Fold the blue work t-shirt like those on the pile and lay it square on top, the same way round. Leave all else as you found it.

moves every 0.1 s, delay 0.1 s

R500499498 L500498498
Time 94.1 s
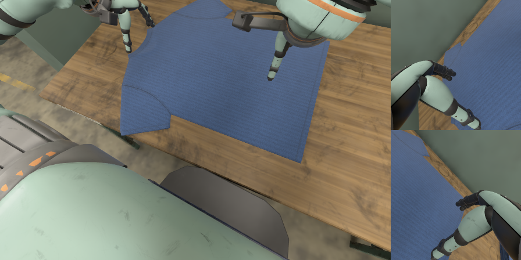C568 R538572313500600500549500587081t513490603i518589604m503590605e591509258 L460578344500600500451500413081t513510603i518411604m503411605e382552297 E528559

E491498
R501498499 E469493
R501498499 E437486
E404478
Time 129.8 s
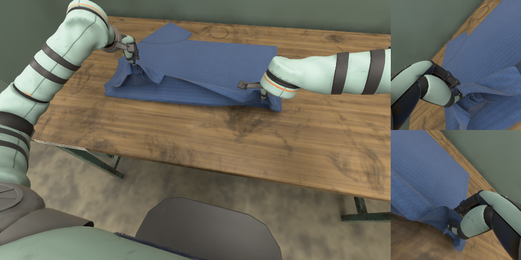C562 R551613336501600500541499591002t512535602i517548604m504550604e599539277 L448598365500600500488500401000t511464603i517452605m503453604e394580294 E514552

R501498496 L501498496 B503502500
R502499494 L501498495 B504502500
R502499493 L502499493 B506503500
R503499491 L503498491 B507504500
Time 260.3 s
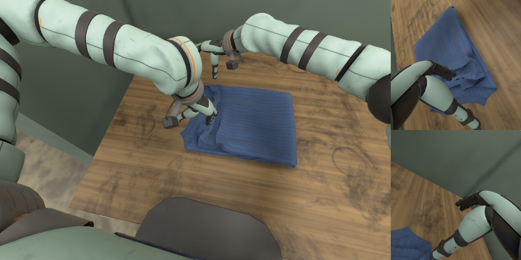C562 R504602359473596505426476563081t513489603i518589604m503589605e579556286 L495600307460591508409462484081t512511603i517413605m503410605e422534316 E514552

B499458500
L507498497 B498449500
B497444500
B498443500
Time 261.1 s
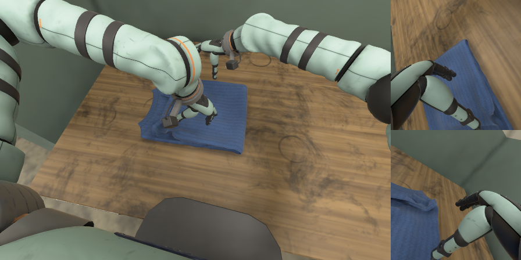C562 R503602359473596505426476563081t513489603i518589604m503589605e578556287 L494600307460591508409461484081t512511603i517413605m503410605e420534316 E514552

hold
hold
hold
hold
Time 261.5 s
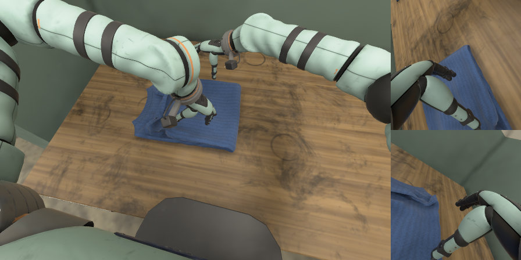C562 R503602359473596505426476563081t513489603i518589604m503589605e578556286 L494600307460591508409462484081t512511603i517413605m503410605e420534316 E514552

hold
hold
hold
hold
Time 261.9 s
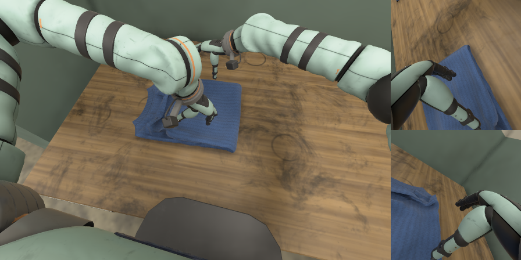C562 R504602359473596505426476563081t513489603i518589604m503589605e578556286 L494600307460591508409462484081t512511603i517413605m503410605e420534316 E514552

L500499500500499500500
R501498498500500499500 L502499500501497499500
L503498501501495499500
R501498497500499499500 L502498502501494499500
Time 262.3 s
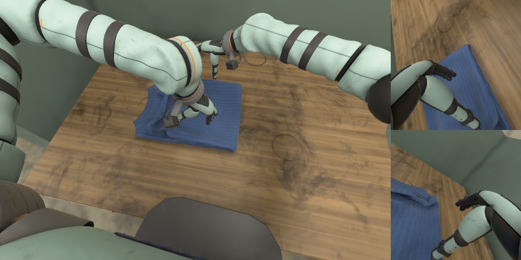C562 R504602359474596505426477563081t513489603i518589604m503589605e578556286 L495601307461592508409462482081t512511603i517413605m503410605e421534316 E514552

R501498497500499498500 L502499502501494498500
R500499497 L503499502501493498500
R500499497500500498500 L503498503502491498500
R501499497500499498500 L504498503502490497500
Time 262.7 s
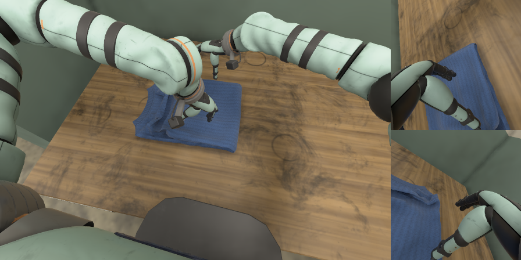C562 R504602358476597504425479562081t513489603i518589604m503589605e578555286 L496601309462593504411465470081t512511603i517413605m503410605e422534316 E514552

R502499497500499498500 L504499503502490497500
R501499497500499497500 L504499504502489497500
R501500497500499497500 L504499504503487497500
R501500497499499497500 L504499504503487497500
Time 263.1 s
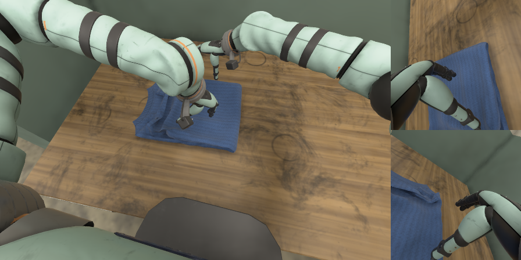C562 R505602358479598504423481561081t513489603i518589604m503589605e578554287 L498601311466594502415470457081t512511603i517413605m503410605e422534316 E514552

R501500496499499497500 L504499504502487497500
R501500496500499497500 L504499504502486496500
R501501497500499496500 L504500504503485496500
R501501497500499496500 L504500503503485496500
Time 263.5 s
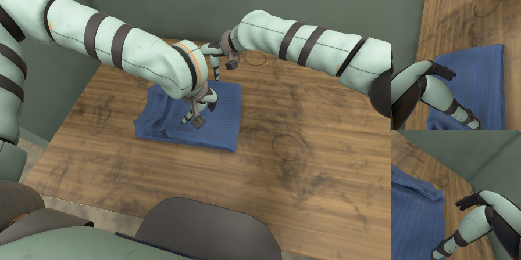C562 R505603357484599502422485560081t513489603i518589604m503589605e577553287 L499601313471596498425475439081t512511603i517413605m503410605e425533317 E514552

R501502497500499496500 L504500503503484496500
R501502497500499496500 L504501503503484496500
R501502497499499497500 L503501503503484496500
R501503497499499497500 L503501503503484496500
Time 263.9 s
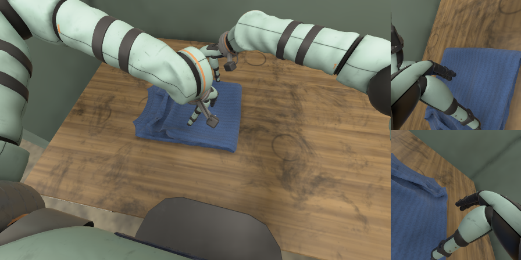C562 R506605356490599502420491559081t513489603i518589604m503589605e576552287 L501602315477597495440482422081t512511603i517413605m503410605e428533318 E514552

R500503498500499496500 L503502502503484496500
R500503498500499496500 L502502502503484496500
R500503498500499496500 L501502502503484496500
R500503498500499496500 L502503501503485497500
